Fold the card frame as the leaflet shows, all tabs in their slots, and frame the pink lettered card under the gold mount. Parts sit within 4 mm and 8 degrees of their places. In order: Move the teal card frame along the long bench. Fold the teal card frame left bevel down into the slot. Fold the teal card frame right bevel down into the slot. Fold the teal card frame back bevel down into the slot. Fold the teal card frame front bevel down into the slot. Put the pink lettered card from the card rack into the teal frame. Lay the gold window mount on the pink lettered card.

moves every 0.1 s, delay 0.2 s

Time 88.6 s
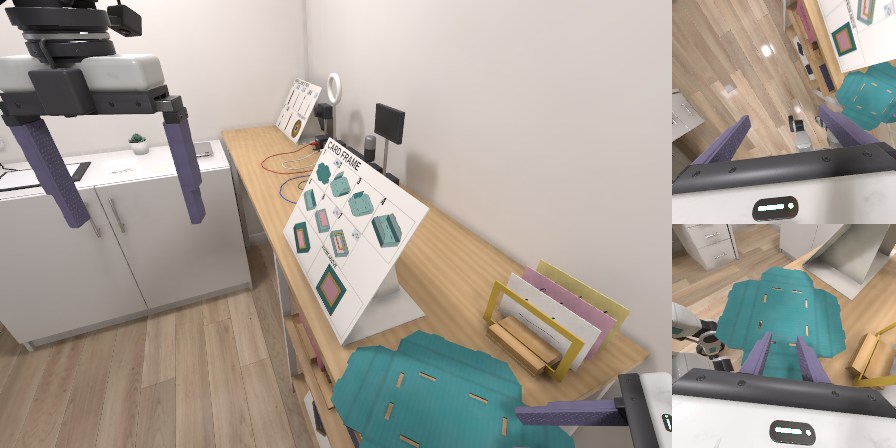C532 R560620303438570534547499588046e636542221 L439553332500600500600500506128e399518278 E495532

R485500509500496500500 B500500476
R485500508500495500500 L501500500500501500500 B500500476
R484500508500495500500 L500500500 B500500477
R484499509500496500500 L500500500500500500500 B500500477
R484500508500496500500 B500500477
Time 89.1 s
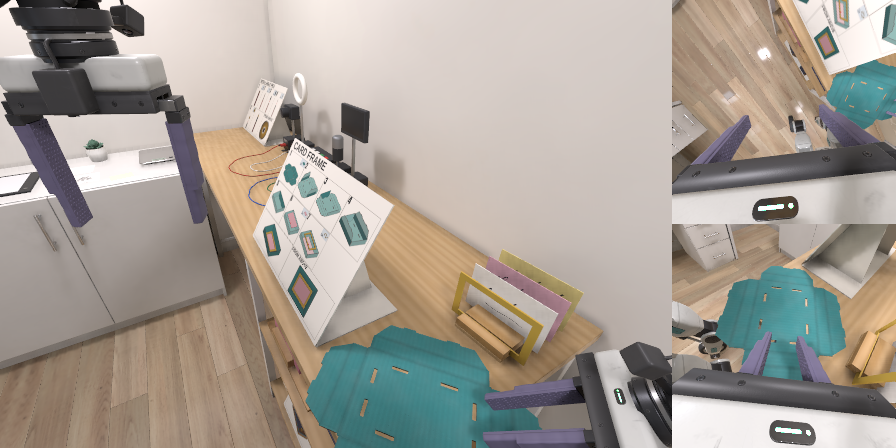C532 R552621308435571528540500592046e637545232 L440553332500600500600500505128e399518279 E495532

R485500507501495500500 B500500477
R485500506501495500500 B500500477
R484500506500496500500 L499500499 B500500478
R484500506500496500500 L498500499 B500500479
R485500506500496500500 L498500499 B500500480
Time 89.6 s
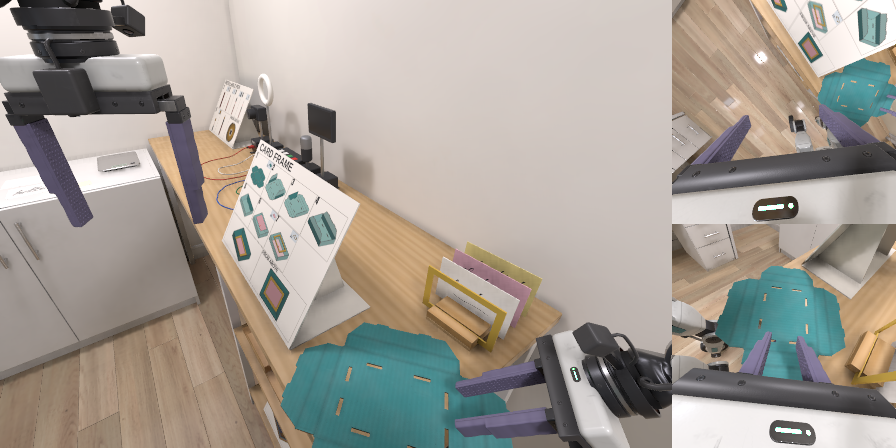C532 R542620313433570522530499595046e635548245 L439553332500600500600500505128e400518279 E495532

R486500505500496500500 L498500499500499500500 B500500481
R486500505500496500500 L498500499 B500500482
R486500505500496500500e494500518 L498500499 B500500483
R487499504500497500500 L498500499 B500500484
R488499504500497500500 L498500499 B500500486
